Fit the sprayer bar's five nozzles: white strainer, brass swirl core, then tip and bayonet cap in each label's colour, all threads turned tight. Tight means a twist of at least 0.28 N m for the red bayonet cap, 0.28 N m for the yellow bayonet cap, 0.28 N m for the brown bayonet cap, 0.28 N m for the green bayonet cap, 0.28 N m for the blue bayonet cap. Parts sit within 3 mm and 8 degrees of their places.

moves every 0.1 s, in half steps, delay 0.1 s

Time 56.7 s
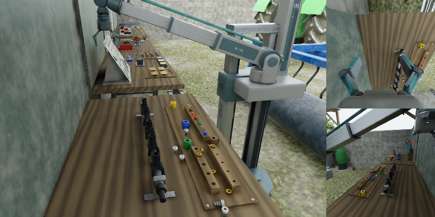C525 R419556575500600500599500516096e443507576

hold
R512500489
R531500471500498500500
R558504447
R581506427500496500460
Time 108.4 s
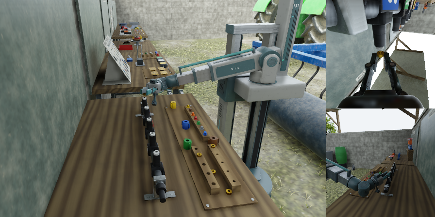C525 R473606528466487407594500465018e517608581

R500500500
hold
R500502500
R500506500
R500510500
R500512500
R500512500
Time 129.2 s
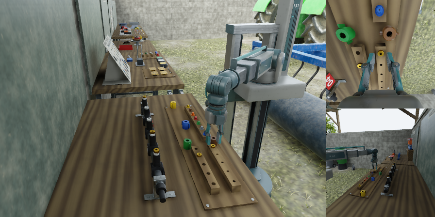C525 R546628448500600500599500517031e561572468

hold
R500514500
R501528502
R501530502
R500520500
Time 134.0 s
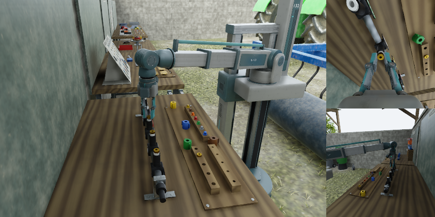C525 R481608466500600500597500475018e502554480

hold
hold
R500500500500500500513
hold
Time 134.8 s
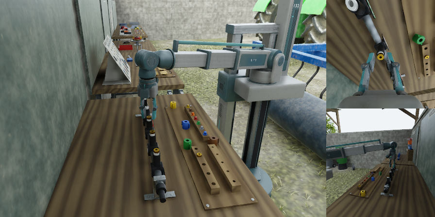C525 R481608466500600500597500475031e502555480

R518470487500498500500
R542466473500496500500
R567474456500494500503
R591486442500490500503
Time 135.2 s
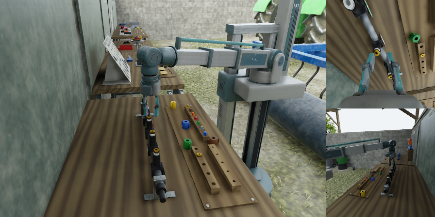C525 R487604462500600500597500477031e507551477

R606498432500488500503
R611510428500486500500
R612520427500484500500
R611532428500484500500
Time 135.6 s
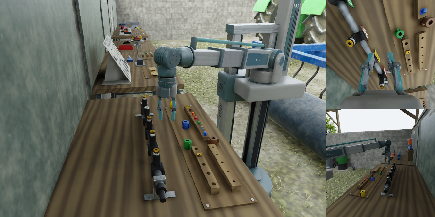C525 R504604451500600500599500484034e523551467

R607540430500484500500
R603554434499484498500
R595564437499484498500
R580578447499486498500
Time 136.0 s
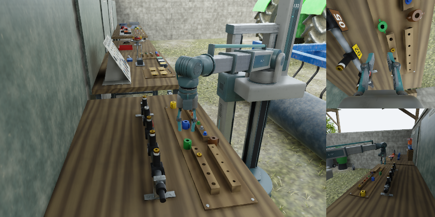C525 R522613439500600500600500493034e538558458

R562584459500490500500
R537580477500492500500
R519566489
R507542495
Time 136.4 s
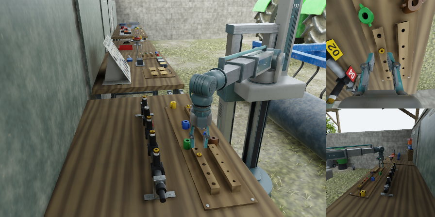C525 R530626434500600500600500499034e545570454

hold
hold
hold
hold
R500516500
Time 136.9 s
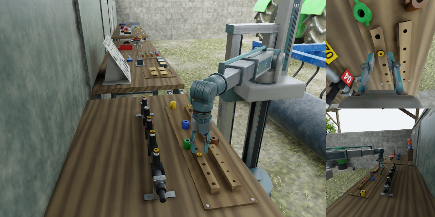C525 R530628434500600500600500499034e545572453

R500530500
R500532500
R500520500
hold
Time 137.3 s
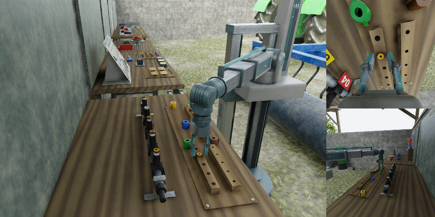C525 R530632434500600500600500499034e545576453

hold
R500500500500500500480
hold
hold
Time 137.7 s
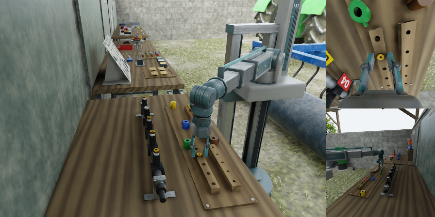C525 R530633434500600500600500499031e545576454

hold
hold
hold
R500496500
R500476500500500500495
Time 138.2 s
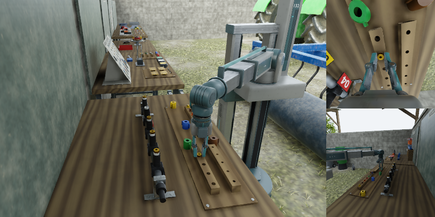C525 R530633434500600500600500499018e545576453

R498450504500502500500
R489420515500510500500
R474402530500518500500
R453402552500526500500
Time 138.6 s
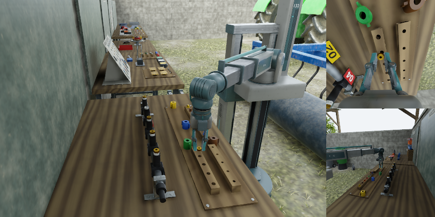C525 R529622436500600500600500495018e544567455

R437410570500532500500
R426426586500536500500
R420440595500540500500
R415452598500542500500
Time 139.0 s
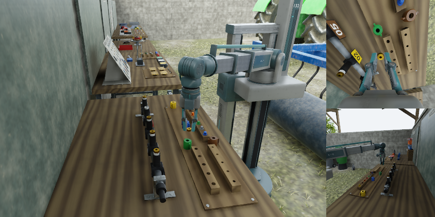C525 R518608448500600500597500475018e535555467

R413460599500544500500
R411468600500546500500
R411474603502546499500
R409480604503546501500
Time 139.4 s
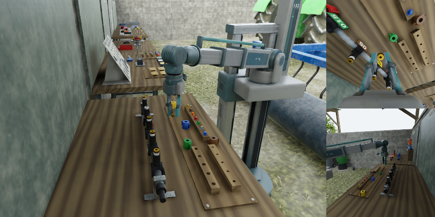C525 R503602465500600499587499451018e522550481

R409486604501544502500
R409492604501540502500
R411496603500538500500
R416504597500532500500
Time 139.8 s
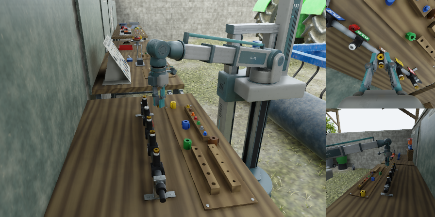C525 R488600483500600499573500432018e509548496

R426512586500526500500
R445522565501516502500
R465528541501510502500
R482522520
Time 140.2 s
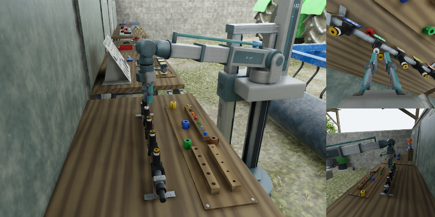C525 R478603495500600499564500423018e500550506

hold
hold
hold
R500502500
R500504500
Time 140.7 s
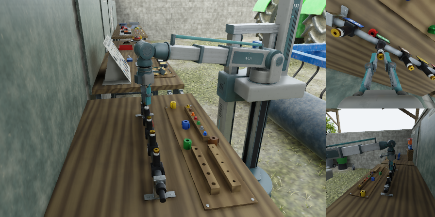C525 R477605496500600500564500423018e499552507

R500508500
R500510500
R500512500
R500512500
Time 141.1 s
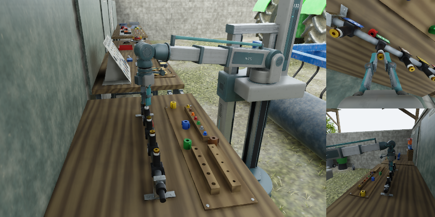C525 R477606496500600500564500423018e499553507

R500512500
R500510500
R500508500
hold
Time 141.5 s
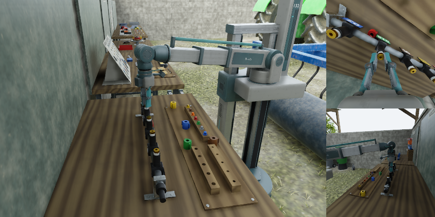C525 R477608496500600500564500423018e499555507

hold
hold
R500500500500500500513
hold
hold
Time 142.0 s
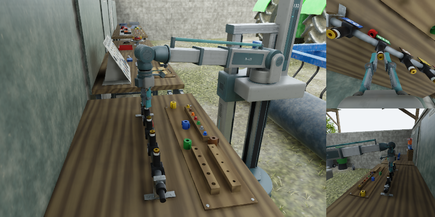C525 R477608496500600500564500423020e499555507

hold
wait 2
R501498502
R509484506502502499500
R523470516502502499495
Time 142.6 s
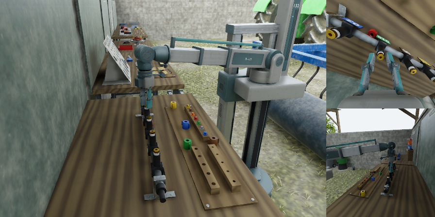C525 R477608496500600500564500423031e499554507

R550466533502504496500
R578472556502504496500
R601486571503506493500
R615498581504508492500
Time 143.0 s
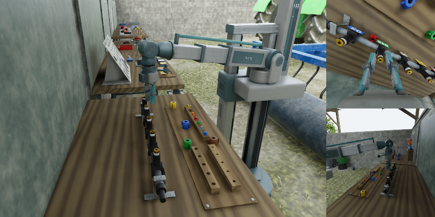C525 R485603502501600501562500422026e509551513

R619508583506510491500
R621516584508512490500
R619524583508512490500
R617532582508512490500
